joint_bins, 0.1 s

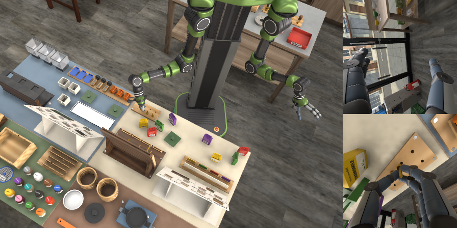R joints 63 0 96 41 -93 105, 319 -515 869, -2 11 -99, -95 -30 -1, 0, tips 0 -6 145, 12 10 147, -12 3 145. L joints 40 -6 127 0 -100 0, 443 522 1061, 67 56 -50, -38 -32 -87, 126, tips 0 75 145, 12 -74 147, -12 -74 147. Torso joints 726. Base. Camera 1331 -444 2602, -49 6 -87, -1 100 8

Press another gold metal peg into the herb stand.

125 129 134 130 134 124 0 128 128 128 128 128 128 128 127 128 128 128 128 128 128 128 255 128 128 128 128 128 128 128 128 128 128 128 128 128
